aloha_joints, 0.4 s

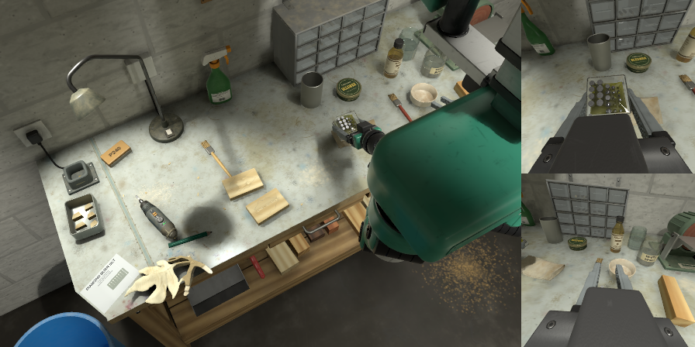R joints 45 -11 108 61 -53 -65, 384 -339 111, 95 4 -30, 4 -100 0, 28. L joints -42 16 85 -39 -55 47, 466 -56 89, 85 -8 -52, -9 -100 0, 66. Torso joints 554. Base. Camera -177 525 1179, 48 -21 -85, -47 -88 -5
[-0.739, 0.273, 1.475, -0.682, -0.955, 0.814, 0.82, 0.777, -0.188, 1.894, 1.064, -0.923, -1.138, 0.35, 0.554, 0.000, 0.000, 0.000]

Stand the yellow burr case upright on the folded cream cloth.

[-0.775, 0.429, 1.218, -0.632, -0.917, 0.816, 0.69, 0.778, -0.188, 1.893, 1.066, -0.926, -1.139, 0.35, 0.554, 0.000, 0.000, 0.000]
